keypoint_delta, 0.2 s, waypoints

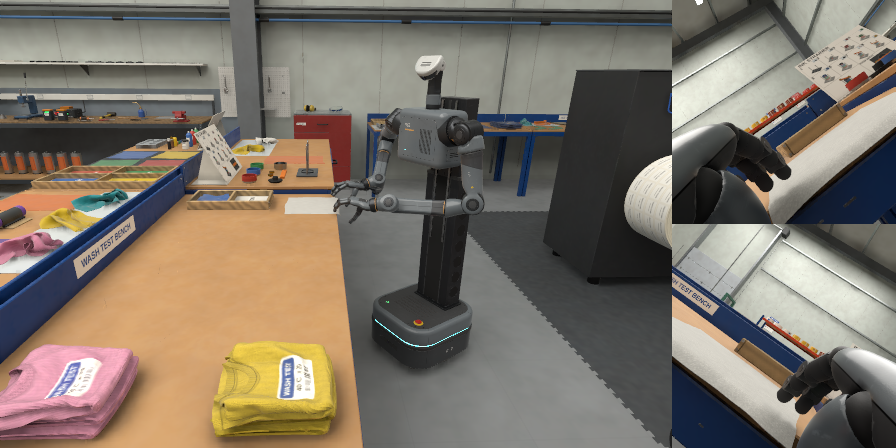R 29 610 2016, -63 75 -20, -73 -66 -17, 78, tips 17 1 124, 28 94 125, 6 96 125, -17 92 121. L 42 611 1780, -63 75 18, 74 66 -15, 74, tips 17 -3 124, 28 -93 125, 6 -94 125, -17 -92 121. Base. Camera 606, 0 35 94, 100 -1 0

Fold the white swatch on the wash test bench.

R497507499479489492496484496t500502500i500495500m500494500r500495500 L496507500476489507494484504t500498499i500503500m500505500r500505500 B500500500
